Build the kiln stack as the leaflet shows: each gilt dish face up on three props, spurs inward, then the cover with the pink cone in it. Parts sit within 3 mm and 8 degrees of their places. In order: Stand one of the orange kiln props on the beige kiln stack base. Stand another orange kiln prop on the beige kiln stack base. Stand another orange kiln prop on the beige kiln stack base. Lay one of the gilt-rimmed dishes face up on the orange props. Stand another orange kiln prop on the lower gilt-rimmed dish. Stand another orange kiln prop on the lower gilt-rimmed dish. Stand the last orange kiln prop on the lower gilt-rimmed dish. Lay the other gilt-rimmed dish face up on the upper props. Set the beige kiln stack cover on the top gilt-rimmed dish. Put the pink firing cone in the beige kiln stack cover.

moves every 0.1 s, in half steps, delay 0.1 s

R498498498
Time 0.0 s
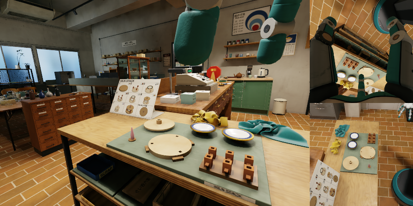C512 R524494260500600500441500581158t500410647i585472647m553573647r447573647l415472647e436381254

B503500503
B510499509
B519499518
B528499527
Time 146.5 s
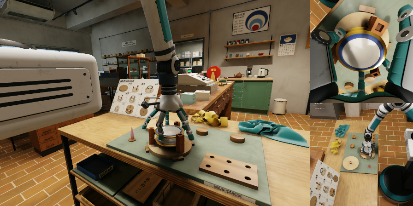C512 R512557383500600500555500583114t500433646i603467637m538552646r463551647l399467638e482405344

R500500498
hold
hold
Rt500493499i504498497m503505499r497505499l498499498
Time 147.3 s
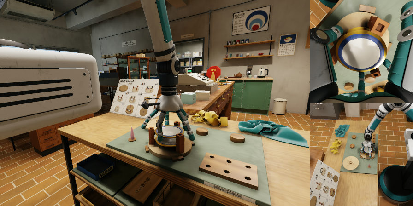C512 R512557383500600500555500583126t500425645i607465633m541556646r460555646l397466637e482405344

Rt500501501i503499497m501502500r498502500l495498496
Rt500500501l495498496
Ri502499498r499502500l495499496
Rt500499500m501501500r499502500l496499497
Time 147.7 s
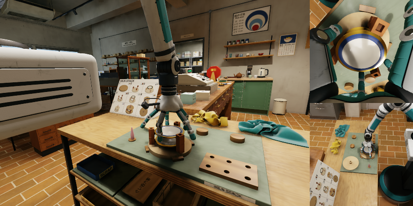C512 R512557383500600500555500583131t500425646i610464631m543559646r458558646l392465632e482405344

Rt500498500
Rm501501500r499501500
Rr499501500
Rt500499500
R498494498m501501500r499501500
R498486498
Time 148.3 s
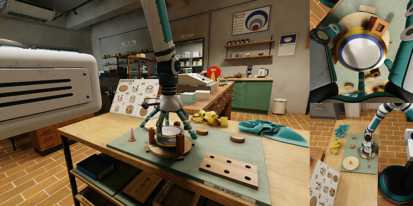C512 R512557383500600500555500583135t500422646i612463629m543560646r456560646l388464629e482405344

R499480496r499501500
R501474496t500501500m501501500
R502470498r499501500
R500466500
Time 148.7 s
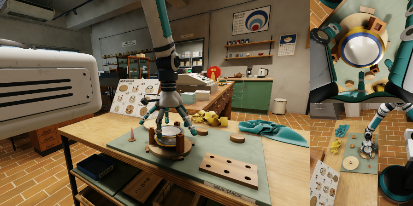C512 R511553383500600500555500583137t500422646i612463629m544561646r456561646l388464629e481403342

R498472500m501501500r499501500
R500476500r499501500
R500482498
R500486498m501501500
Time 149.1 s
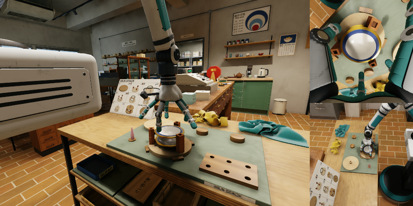C512 R511548383500600500555500583138t500422646i612463629m545562646r455562646l388464629e478399339

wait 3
R501498496
hold
R503498496
hold
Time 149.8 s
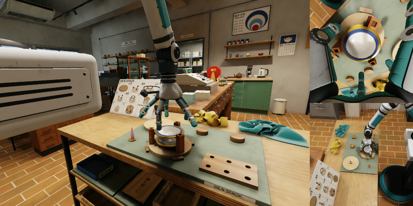C512 R511546383500600500555500583139t500422646i612463629m546562646r455562646l388464629e478398338

hold
hold
R499494504500498500500t500504500i501500500m497497500r502497500l499500500
R500492514500496500500t500508500m495494500r504494500
R497492528500492500500t500510500m494492500r506492500
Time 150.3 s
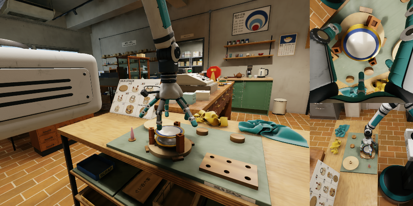C512 R512546383500600500555500584138t500423646i612463629m546562646r455562646l388464629e478398338

R493496537500488500500t500509500m494491500r507491500
R492498547500484500500t500506500m493491500r507491500
R491498553502482500500t500505500m493491500r507491500
R490498555502482500500t500505500m493491500r507491500
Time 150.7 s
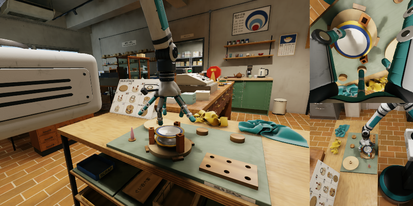C512 R510545392500600500547500588112t500435646i613463629m538552646r463551646l387464629e476400342

R490498557500484500500t500507500m493491500r507491500
R490496557500484500500t500508500m493490500r507490500
R490492555502482500500t500508500m493490500r507490500
R491492553502482500500t500509500m493490500r507490500
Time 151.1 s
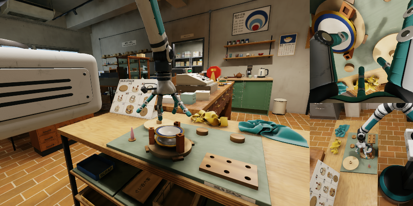C512 R508545405500600499536500593089t500443646i613463629m529541646r471541646l387464629e475404348

R491496553500482500500t500510500m493491500r507491500
R490500557500482500500t500510500m496495500r503495500
R492500557502482500500t500511500m497496500r503496500
R492500555502484500500t500511500m498497500r502497500
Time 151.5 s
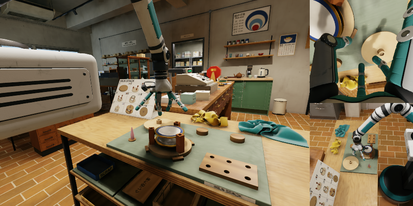C512 R506544417500600499523500597064t500455647i613463629m521530646r478530647l387464629e473409353

R494500554502484500500t500501500m499499500r501499500
R494504554500482500500t500503499i498501502m497495499r503495499l501500501
R495508552500482500500t500503500i499500500m500499500r501499500l500499500
R496518548502484500500
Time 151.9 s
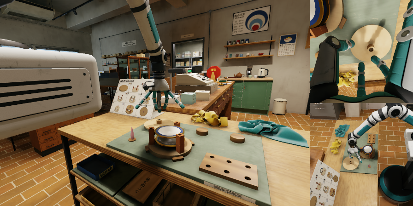C512 R504545430500600500510500600054t500462646i613463629m519527646r480527646l387464629e473416359

R495528542502486500500t500499500i501500499m500501500l500500499
R495540530500490500500t500502499i500500501m498498499r502498499l500501500
R497548518500494500500t500501500i501500500m500500501r499500500l499500499
R498554510502496500500m500499500r500499500
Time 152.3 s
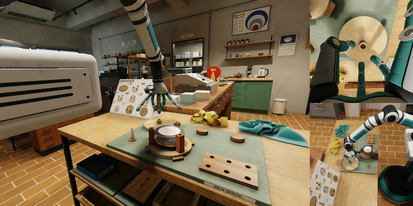C512 R503550439500600500500500600051t500464646i612464629m519527646r481526646l389464631e473425365

R499552504t500504499i498501502m498497499r502497499l499500499
R500544500t500501500i499500500m501501500r499501500l496499496
R502534498i500500499l496499496
R503522496t500499501i502499498l496499496
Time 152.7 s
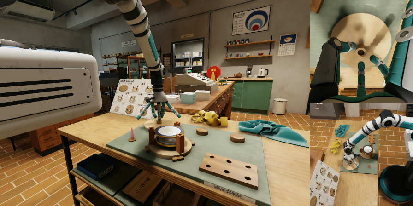C512 R502563441500600500498500600046t500468646i611464631m518525646r482524646l391465632e474434369

R501516496l496499496
R501510496
R500506498
hold
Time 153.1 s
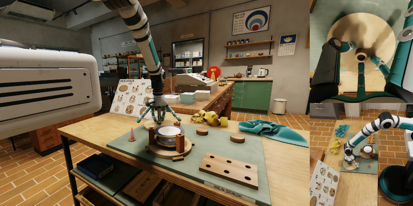C512 R503567441500600500498500600050t500467647i613463628m520527646r480526646l389465631e474437369

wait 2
Rt500503500m498498500r502498500l498499498
Rt500505500m497496500r502497500
Rt500505500r502497500
Rt500505500m497496500r502497500
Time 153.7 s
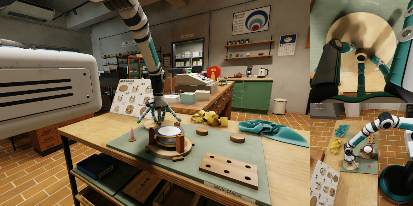C512 R503568441500600500498500600046t500470647i613463629m518525646r482525646l389464631e474437370

Rt500505500m497496500r502497500
Rt500505500m497496500r503497500
Rt500505500m497496500r503497500
Rt500505500m497496500r503497500
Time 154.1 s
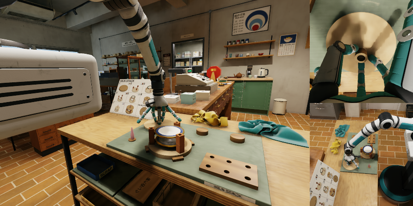C512 R503567441500600500498500600035t500476647i613463629m515521647r484522646l389464631e474437370

Rt500499500m497496500r502497501
Rt500499499m497496500r502497500
Rm500499500r503496500
Rr503495500
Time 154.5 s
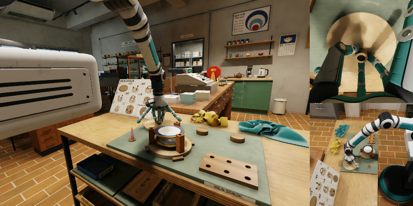C512 R503567441500600500498500600029t500476647i613463629m512517647r487518647l389464631e474437370

Rr503496500
Rt500504498i499500501m497497498r501498498
Rt500511495i496501504m493492495r505493495l501500501
Rt500515493i494502505m491488493r507489493l504501504
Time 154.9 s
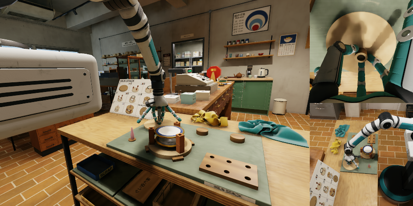C512 R503567441500600500498500600026t500477646i613463629m512516647r489516647l389464631e474437370

Rt500513494i494502506m492489494r507490494l507502506
Ri494502505l507502506
Ri494502505l506502505
Rt500513493i494502505m492489493r507489493l505502503
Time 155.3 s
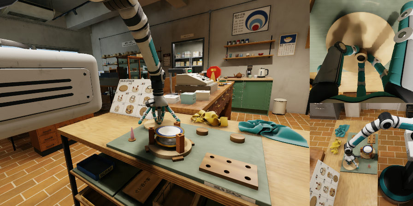C512 R503568441500600500498500600024t500478646i606465636m511515647r489516646l396466637e474437370

Ri494502504r508489493l503501502
Ri496501503l503501502
Rt500514493m492488493l505502503
Ri498501501m491488492r508488492
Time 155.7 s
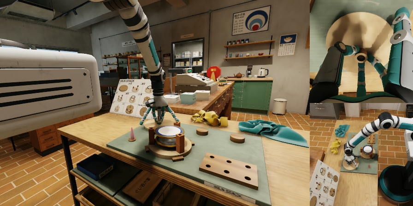C512 R503568441500600500498500600024t500478646i600467640m511515646r489515646l400468640e474437370

Rt500514492i500501500
R499494496t500515492r509488492l504501502
R499490496i498501501m491487492
R498482498r509487492l503501502
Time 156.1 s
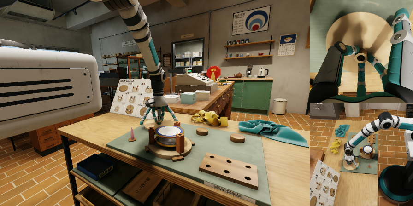C512 R502567441500600500498500600024t500478646i599468641m511515646r489515646l406470643e474437370

R500476498t500517491m490486491r510486491l503501501
R500474498i497501502
R501470496i497501501r510487491
R500464498t500517490l501500501
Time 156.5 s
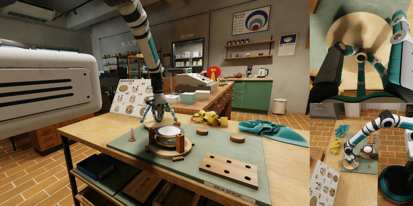C512 R502564441500600500498500600023t500478646i595469642m511515646r489515646l410471645e474434369

R500458500
R498452500i496501501
R498440498
R499434492l499500499
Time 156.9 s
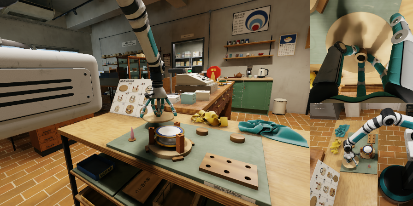C512 R502555441500600500498500600023t500478646i590471644m511515646r489515646l410471645e473429367

R503432484500504500500
R507442471500508500500
R510456455500514500500l501500500
R513474441500518500500
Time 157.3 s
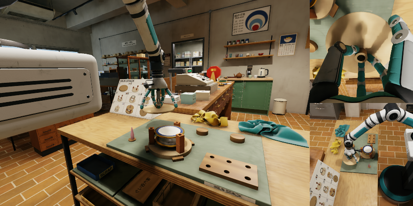C512 R503543437500600500502500600023t500478646i589471645m511515646r489515646l409471645e472419362

R512488435500518500500
R510496433498518500500
R508498432498520500500
R508498434500520500500
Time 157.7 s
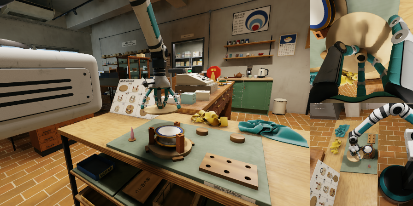C512 R505541424500600500516500599023t500478646i589471645m511515646r489515646l411471645e472411355

R510496435500520500500
R510494433500518502500
R510494435500518502500
R512496435500520500500
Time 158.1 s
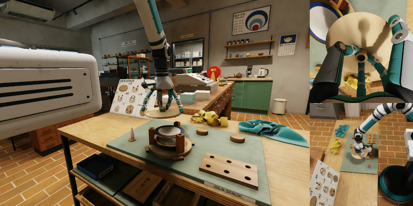C512 R507541410500600500530500595023t500478646i589471645m511515646r489515646l411471645e474405349

R512496435498520500500
R510494435498520500500
R508494434500520500500
R508498434500518500500
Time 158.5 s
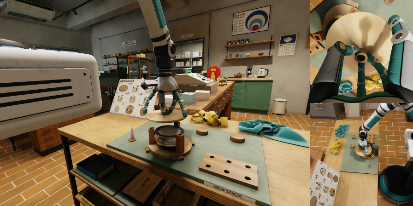C512 R510541396500600500544500590023t500478646i589471645m511515646r489515646l411471645e475400342

R508504434500518500500
R506510446500514500500
R505514462500510500500
R502516478498506500500
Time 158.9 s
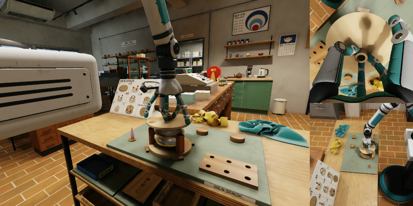C512 R511543384500600500554500584023t500478646i589471645m511515646r489515646l411471645e476397337

R502512488
R501506494
hold
hold
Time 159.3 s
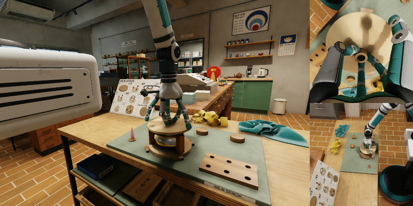C512 R511546382500600499556500583023t500478646i589471645m511515646r489515646l411471645e478398338

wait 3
R500496500
R500496500502500500500
hold
hold
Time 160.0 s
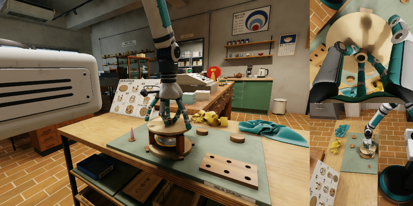C512 R511546383500600500556500583023t500478646i589471645m511515646r489515646l411471645e478398338

hold
R500496498500498500500
R500496498500496500500
hold
hold
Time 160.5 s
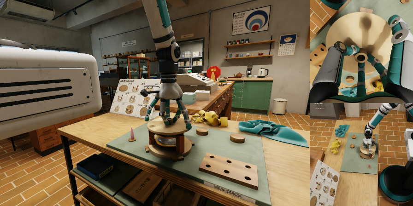C512 R511546383500600500554500584023t500478646i589471645m511515646r489515646l411471645e478398338

R500494500500498500500
R500494500500496500500
hold
R498496498
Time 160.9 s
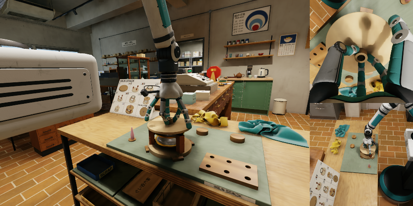C512 R511546383500600500553500585023t500478646i589471645m511515646r489515646l411471645e478398338

hold
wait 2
R501496496500502500500
R503496496
hold
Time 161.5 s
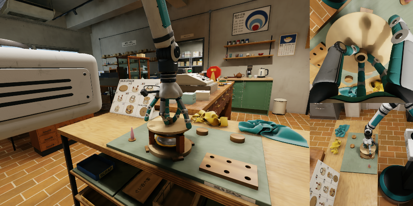C512 R511546383500600500553500585023t500478646i589471645m511515646r489515646l411471645e477398338

hold
Rt499516491m490485490
R500498498
R500500498
R500500498
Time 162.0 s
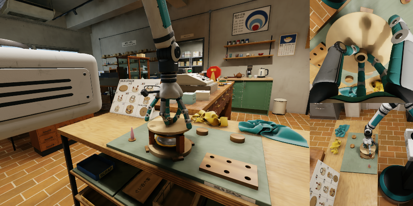C512 R512546383500600500553500585023t500478646i589471645m512515646r489515646l411471645e478398338

R500500498
R500500498
R498500498
R499500496
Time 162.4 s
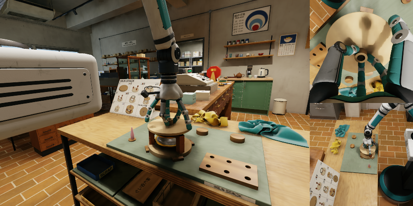C512 R512547383500600500553500585023t500478646i589471645m511515646r489515646l411471645e478399339

hold
hold
R500496498
hold
hold
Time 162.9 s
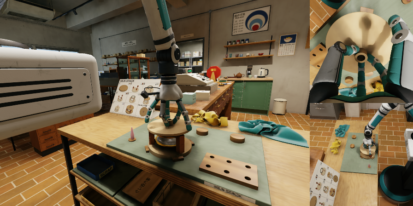C512 R511547383500600500553500585023t500478646i589471645m511515646r489515646l411471645e478399339

hold
R501498496
R500500498
R500500498
R500500498
hold
